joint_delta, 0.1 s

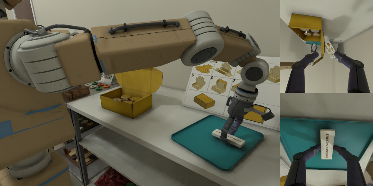R joints 105 39 -139 39 -66 47 -73, 476 -506 835, 3 17 -98, -98 21 0, 31, tips 0 -23 147, 0 26 148. L joints 107 39 -112 57 -32 62 -21, 564 214 1014, 15 -85 -51, 98 21 -6, 43, tips 0 30 146, 0 -30 147. Torso joints 419. Base. Camera -102 -608 1178, 71 62 -33, 65 -76 -3

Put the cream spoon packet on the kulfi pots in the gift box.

R570537589601419406561483t500517493i500473489 L501502501503499498500499t500500500i500500500
